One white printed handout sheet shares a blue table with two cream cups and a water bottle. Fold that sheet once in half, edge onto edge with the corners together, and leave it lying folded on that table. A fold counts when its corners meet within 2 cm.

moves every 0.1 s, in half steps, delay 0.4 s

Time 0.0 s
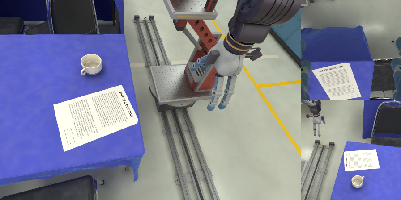C557 R557593328500600500522500403126t518426647i518574647m482574647r482426647e552462393

hold
B500505500
B500519500
B500535500
B499546500
B499546499
B500535499
B500517500
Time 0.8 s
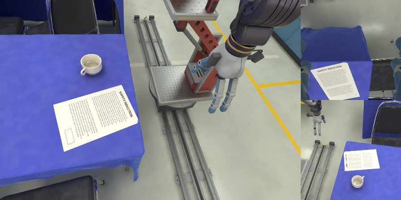C557 R559593321500600500522500403126t518426647i518574647m482574647r482426647e553462387

hold
hold
hold
hold
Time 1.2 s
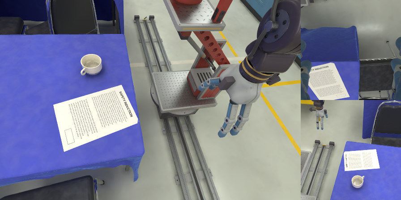C557 R562594308500600501522501402126t518426647i518574647m482574647r482426647e556462374

hold
R477504504500510500500
R450510509500520500500
R421516515500530500500
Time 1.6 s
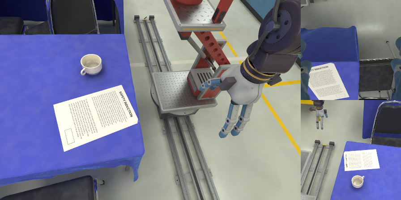C557 R562594308500600500522500403126t518426647i518574647m482574647r482426647e556462373

R411518519500536500500
R401518520500540500500
R398520519500542500500
R398520519500542500500
R399520521500542500500
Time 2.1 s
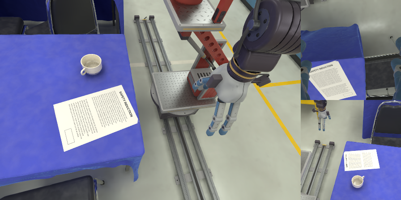C557 R551596310500600500508500400126t518426647i518574647m482574647r482426647e549462373

R399520521498540501500
R398520519500540503500
R398520519501540502500
R399520518500540500500
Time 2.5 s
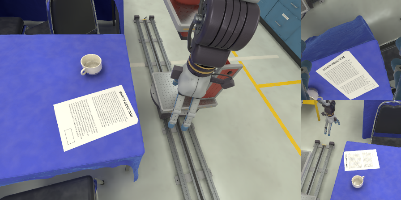C557 R531600314501600500479501402126t518426647i518574647m482574647r482426647e538463373

R401520520500542500500
R401518520498542501500
R398518519501540502500
R398520519501540502500
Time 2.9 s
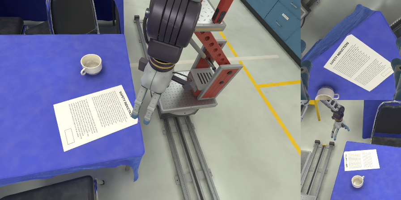C557 R511604318501600500452501412126t518426647i518574647m482574647r482426647e526466373

R399520518500540500500
R402520521498540501500
R415516518498534501500
R432512513501528502500
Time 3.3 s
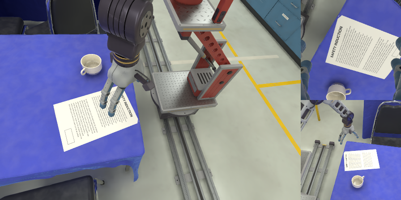C557 R491607322501600500430501429126t518426647i518574647m482574647r482426647e513470374

R464508507501516502500
R486504502
hold
hold
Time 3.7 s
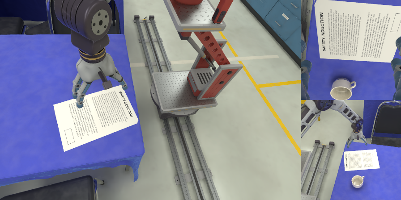C557 R473611326501600500414500449126t518426647i518574647m482574647r482426647e503475376

hold
R497524500
R494554502
R490586503
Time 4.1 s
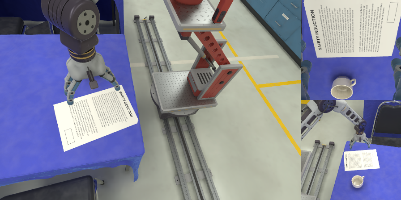C557 R469612326500600500411500454126t518426647i518574647m482574647r482426647e502476376

R490600503
R489610502500502500500
R488610505
R490594503
R491576502
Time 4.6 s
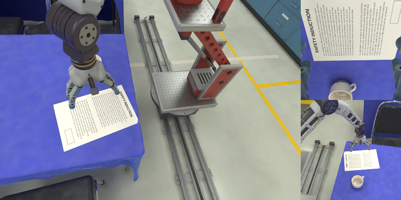C557 R468623326500600501411500454126t518426647i518574647m482574647r482426647e498486371

R494556500
R498548501
R500538500
R500532500
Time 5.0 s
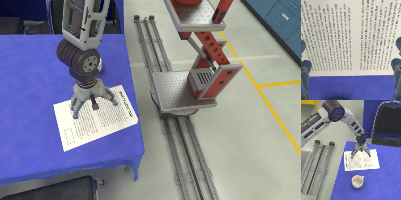C557 R466644327500600501411501454126t518426647i518574647m482574647r482426647e493501366

R500518500
hold
hold
hold
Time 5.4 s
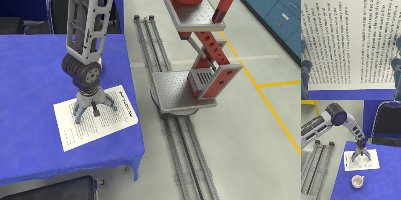C557 R465652327500600501411500454126t518426647i518574647m482574647r482426647e492507365

R501510502
R501514502
Ri500501500
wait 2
R501510502t500504501i500497500m500497500r500504501
R501506502500500500500t500506501i500496500m500495500r500506501
Rt500506500r500506500
Ri500494500m500494500
R500504500t500505500i500494500m500494500r500507500
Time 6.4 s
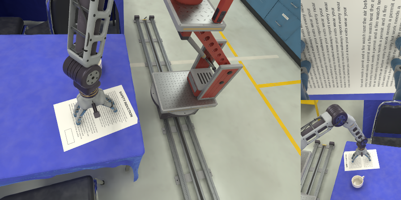C557 R465654327500600500411500454126t518426646i518573647m482573647r482426646e491508365

Rt500506501i500494501m500493501r500507501
Ri500493501m500493501r500508501
R501502502t500505501m500493501r500508501
Ri500494501r500507501
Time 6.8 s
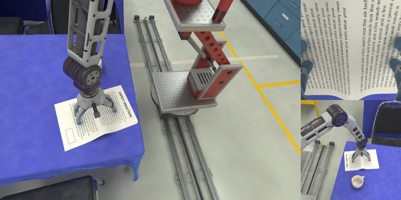C557 R465654327500600500411500454123t518430646i518569646m482568646r482430646e491508365

Rt500504500i500494500m500494500r500507500
R500502500t500504500m500494500r500507500
Rt500504500i500495500m500494500
Rt500504500i500494500m500494500r500508501
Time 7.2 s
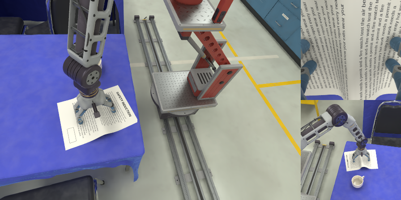C557 R465654327500600500411500454114t518434646i518564647m482563646r482437646e491508365

Rt500504500i500494500m500494500r500508501
Rt500504500i500494500m500494500
Rt500504501i500494501m500493501r500507501
Rt500504501i500494501m500493501r500507501
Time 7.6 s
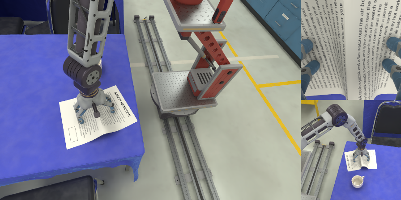C557 R465654327500600500411500454106t518438646i518560646m482558646r482441646e491508365

Rt500505500i500494500
Ri500495500m500495500r500506500
Rt500504500i500495500m500495500r500506500
Rt500504500i500495500m500495500r500506500
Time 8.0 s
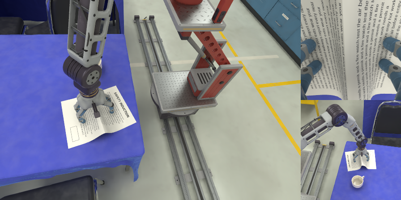C557 R465654327500600500411500454096t518442647i518554646m482552646r482444646e491508365

Rt500504500i500494500m500494500r500507500
Rt500505500r500507501
Rt500504500i500494500m500494500r500507501
Rt500504500i500495500m500495500
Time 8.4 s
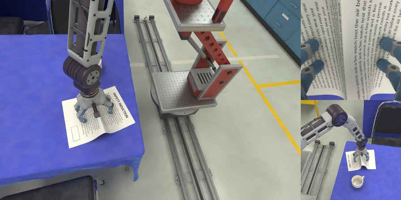C557 R465654327500600500411500454086t518447646i518549646m482549646r482448646e492508365

R500502500t500504500i500495500m500495500
Rt500504500i500495500m500495500r500506500
Rt500504500i500495500m500495500
Rt500504500i500495500m500495500r500506500
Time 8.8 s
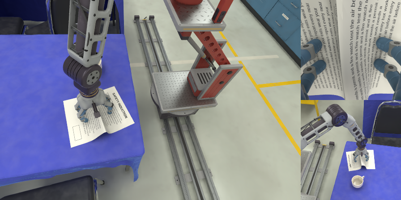C557 R465654327500600500411500454076t518452646i518543646m482544646r482451646e492508365

Rt500505500i500495500m500495500r500506500
Rt500505500i500495500m500495500
Rt500505500i500495500m500495500r500505500
Rt500505500i500495500m500495500r500505500
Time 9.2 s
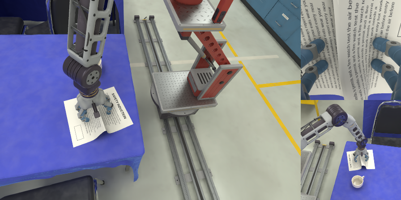C557 R465654327500600500411500454067t518456646i518539646m482539646r482455646e492508365

R501500502t500505500i500495500m500495500r500505500
Rt500505500i500495500m500495500r500505500
Rt500505500i500495500m500495500r500505500
Rt500505500i500495500m500495500r500505500
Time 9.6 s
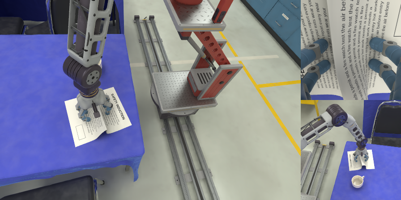C557 R465654327500600500411500454057t518461646i518534646m482535646r482460646e492508365

Rt500505500i500495500m500495500r500505500
Rt500505500i500495500m500495500r500504500
Rt500505500i500495500m500495500r500504500
Rt500505500i500495500m500495500r500504500
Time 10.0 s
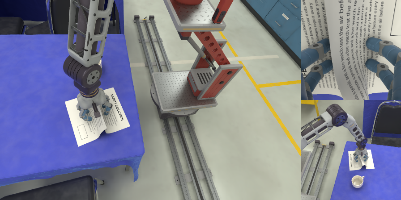C557 R466654327500600500411500454045t518467646i518528646m482530646r482465646e492508365

Rt500505500i500495500m500495500r500504500
Rt500505500i500495500m500495500r500504500
R500500500t500505500i500495500m500495500r500504500
Rt500505500i500495500m500495500r500504500
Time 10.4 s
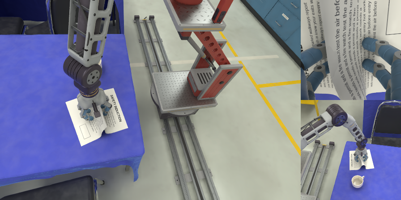C557 R466653327500600500411500454034t518472646i518523646m482524646r482470646e492508365

R500500500t500505500i500495500m500495500r500504500
Rt500505500i500495500m500495500r500504500
Rt500505500i500495500m500495500r500504500
Rt500505500i500495500m500495500r500504500
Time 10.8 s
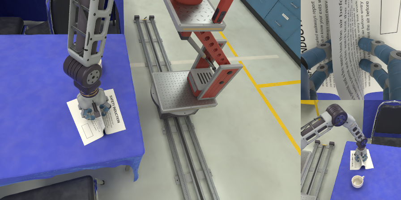C557 R466653327500600500411500454024t518478646i518518646m482520647r482474646e492508365

Rt500505500i500495500m500495500r500504500
Rt500505500i500495500m500495500r500504501
Rt500505500i500495500m500495500r500504501
Rt500505500i500495500m500495500r500504500
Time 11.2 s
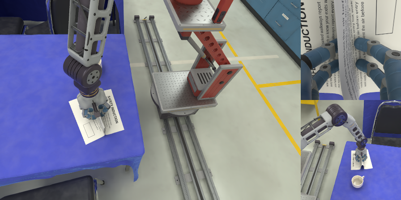C557 R466653327500600500411500454012t518484647i518512647m482514647r482479646e492508365

Rt500505500i500495500m500495500r500506500
Rt500505500i500494500m500495500r500506500
R500500500t500506500m500494500r500505500
Rt500502499i500497498r500506500
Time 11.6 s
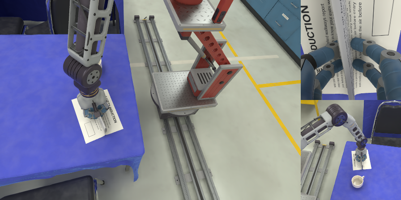C557 R466653327500600500411500454000t518490647i518506647m482508647r482484647e492508365

Rr500506500
Rm500496498r500507499
Rt500510496i500487494m500488494r500511495
R500498500t500521490i500471484m500472483r500526485
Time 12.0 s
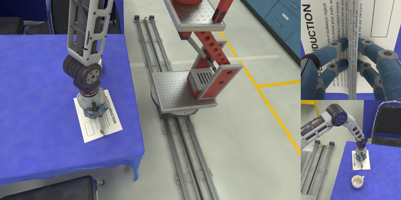C557 R465653327500600500411500454000t518491648i518507649m482505648r482489647e492507365

R500490500t500530482i500459471m500459470r500539473
R501476502500500497500t500533479i500456467m500457466r500542469
R504460502502500493500
R505446503506500489500
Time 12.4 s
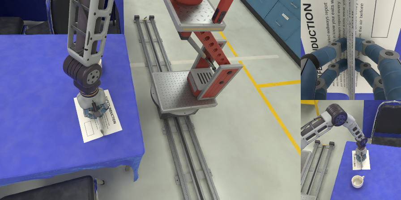C557 R466653327500600500411500454000t518491648i518507648m482505648r482490648e492507365

R510436505508500485500r500541470
R514432507510500481500
R518434508510500478500
R522442510511500480500
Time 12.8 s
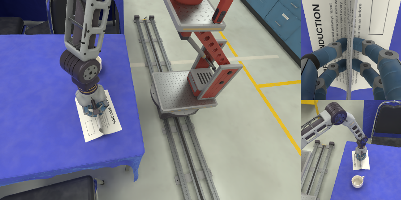C557 R466647328503600501411503454000t518491648i518506647m482505648r482490647e492504366

R523450512510500481500
R523462512508500482500
R520474511507500483500
R515488508506500489500
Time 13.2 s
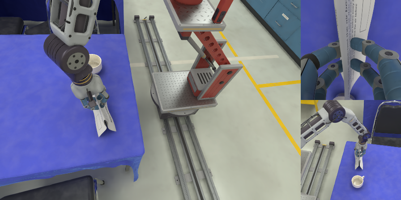C557 R470633330517598509413519455000t518491648i518506647m482505648r482490647e492495370

R508496503
hold
hold
hold
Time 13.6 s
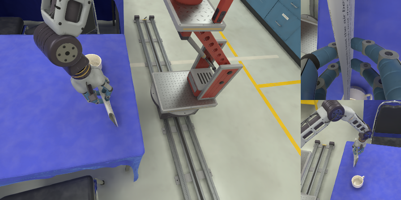C557 R474627332526596513415529456000t518491648i518506647m482505648r482490647e493493371

hold
hold
R498502501
hold
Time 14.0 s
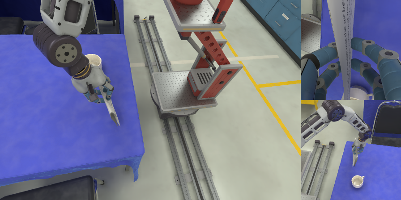C557 R475627332527595514415531456000t518491648i518506647m482505648r482490647e493493371

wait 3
R497512500502500496500
R496524498503500492500
R490538495503500492500
R486542493503500495500
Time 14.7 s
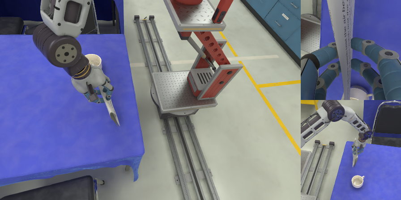C557 R475627332527595514415531456000t518491648i518506647m482505648r482490647e492493371

R479548491502500496500
R477550488502502496500
R473548487
R471548485
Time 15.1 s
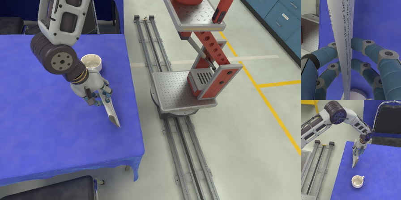C557 R474632331531594516417535457000t518491648i518506647m482505648r482490647e490498369

R467544483
R467542483
R469534485500500503500
R473528487498500504500
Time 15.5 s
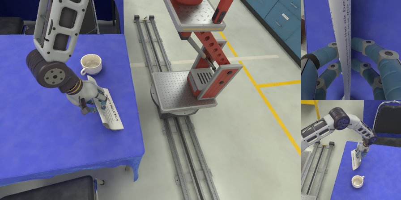C557 R468643329534593517417538458000t518491648i518506647m482505648r482490647e486513367

R478520487497500505500
R484514490497500505500
R490508495
hold
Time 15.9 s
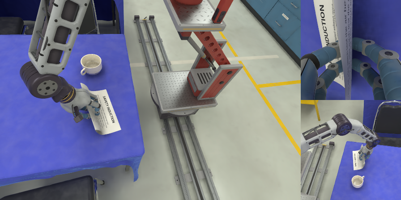C557 R463649326533593517417537458000t518491648i518506647m482505648r482490647e484522367

hold
hold
hold
R499500498t500532480i500457468m500458467r500541471
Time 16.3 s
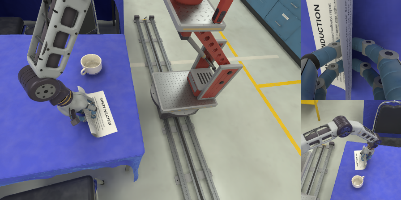C557 R460652324531594516416534457000t518491648i518506647m482505648r482490647e483526367

R496498498t500522487i500468479m500469479r500530481
R495498497t500502496i500494494m500495494r500507494
R495496497t500488499i500514499m500515499r500489499
R495498497t500485499i500518499m500519499r500486500
R495496497t500486501i500519501m500519501r500485502
R495496497t500495501i500509501m500509501r500493501
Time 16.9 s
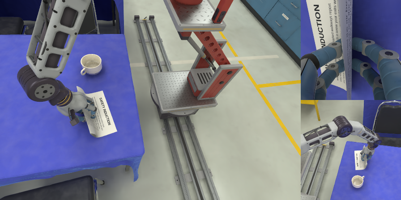C557 R459652324531594515416534457000t518491647i518506647m482505647r482490646e483527367

R493494495i500502501
R486482493497500508500t500501500i500499500m500499500r500502500
R478466490492500518500t500506498i500491498m500491498r500509498
R470452484488500523500t500509497i500487496m500486496r500514496
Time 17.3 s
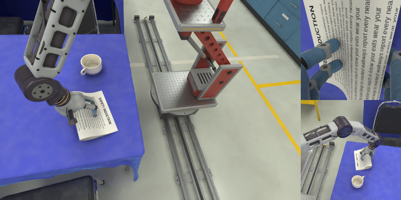C557 R458651323530594515416534457032t518476646i518524646m482524646r482477646e483527367

R463454482488500523500t500506499i500491498m500491498r500509498
R460456479488500523500t500495502i500506502m500506502r500493502
R459460480487498525500t500493502m500510503r500489503
R466462482488498523500r500491502
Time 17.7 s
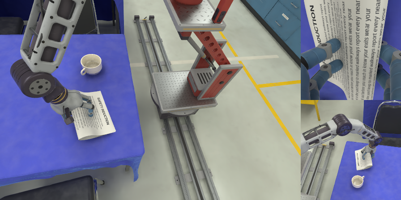C557 R454646321521597511413524456019t518482645i518517645m482517645r482484645e484519367

R477460486490500519500t500499500i500503500m500503500r500498500
R499458477495500512500t500497500i500504500m500504500r500497500
R521460466497500505500t500494500i500507500m500507500r500494500
R551472448t500491500i500510500m500509500r500490500
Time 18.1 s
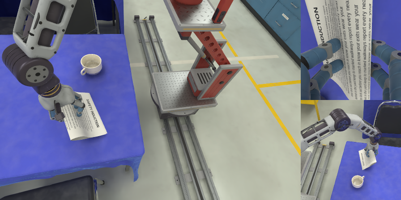C557 R445637317506600503411506454028t518478647i518522647m482522647r482478647e485510369

R571484436t500489500i500511500m500511500r500489500
R582494427t500489500i500511500m500511500r500489500
R581498428t500489500i500511500m500512500r500489500
R573500437t500489500i500512500m500512500r500488500
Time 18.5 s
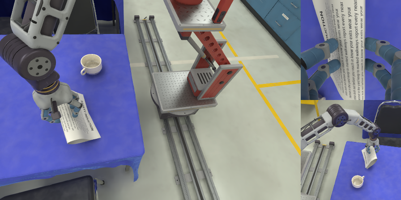C557 R449630311500600500411500454041t518472647i518528647m482528647r482472647e490504367

R558500450t500489500i500512500m500512500r500488500
R532500470t500489500i500512500m500511500r500488500
Rt500489500i500511500m500511500r500488500
Rt500489500i500511500m500511500r500488500
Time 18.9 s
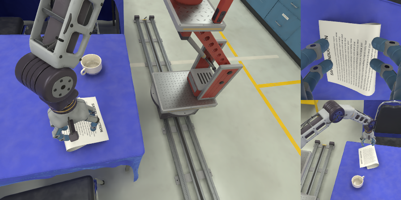C557 R464629297500600500411500454068t518457647i518542647m482542647r482458647e500506360

R500500500t500489500i500511500m500512500r500489500
Rt500489500i500512500m500512500r500489500
Rt500488499i500512499m500511499r500489499
Rt500492500i500510499m500510499r500490499
